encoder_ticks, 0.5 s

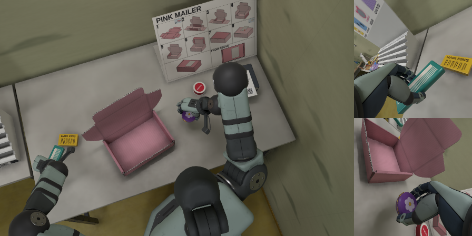R joints 143 13 -35 140 -44 17 -62, 377 -273 902, 0 1 -100, 92 39 0, 52, tips 13 4 105, 17 68 105, 3 68 105, -11 61 102. L joints 126 21 27 104 40 15 15, 568 236 894, 5 -9 -99, -88 -48 0, 35, tips 12 -14 104, 17 -62 105, 4 -62 105, -10 -62 102. Torso joints 712. Base. Camera 75 55 2143, 24 -22 -95, -66 -75 0
3670,2194,1648,3641,1545,2239,1342,52,13,4,105,17,68,105,3,68,105,-11,61,102,3481,2289,2355,3227,2507,2219,2214,35,12,-14,104,17,-62,105,4,-62,105,-10,-62,102,712,0,0,2048

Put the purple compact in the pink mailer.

3661,2029,1795,3626,1615,2321,1587,37,15,22,104,17,54,103,4,64,104,-11,61,102,3533,2343,2330,3333,2440,2265,2106,21,12,-29,101,18,-54,103,4,-58,104,-10,-59,101,712,0,0,2048
